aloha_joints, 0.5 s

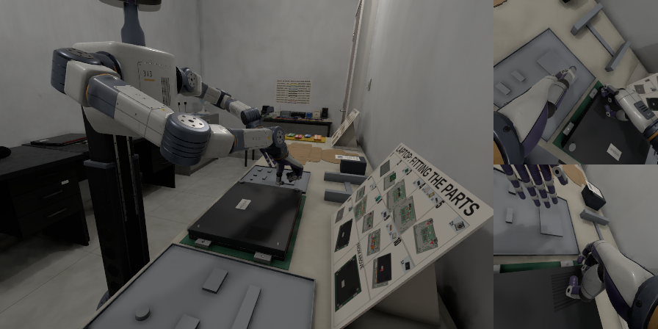R joints 66 4 -86 74 55 -48 19, 558 158 40, 1 2 -100, 57 82 2, 16, tips 17 25 106, 17 69 108, 6 43 74, -10 40 66, -21 40 59. L joints 6 77 -29 127 53 -43 129, 465 256 110, 30 -81 -50, -54 -58 61, 30, tips 56 -104 74, 27 -143 97, 4 -154 102, -18 -145 97, -40 -123 85. Torso joints 719. Base. Camera 688 -690 380, -31 90 -30, 94 33 3
[0.107, 1.352, -0.501, 2.214, 0.918, -0.742, 2.246, 0.31, 0.056, -0.104, 0.074, 0.027, -0.143, 0.097, 0.004, -0.154, 0.102, -0.018, -0.145, 0.097, -0.040, -0.123, 0.085, 1.153, 0.075, -1.509, 1.285, 0.962, -0.843, 0.331, 0.17, 0.017, 0.025, 0.106, 0.017, 0.069, 0.108, 0.006, 0.043, 0.074, -0.010, 0.040, 0.066, -0.021, 0.040, 0.059, 0.719, 0.000, 0.000, 0.000]

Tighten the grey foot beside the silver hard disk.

[0.108, 1.350, -0.502, 2.213, 0.918, -0.744, 2.246, 0.31, 0.057, -0.104, 0.074, 0.027, -0.143, 0.097, 0.004, -0.153, 0.103, -0.018, -0.145, 0.098, -0.040, -0.122, 0.085, 1.112, 0.159, -1.564, 1.612, 0.837, -0.920, 0.465, 0.17, 0.017, 0.024, 0.106, 0.017, 0.069, 0.107, 0.006, 0.043, 0.074, -0.010, 0.040, 0.065, -0.022, 0.040, 0.059, 0.719, 0.000, 0.000, 0.000]
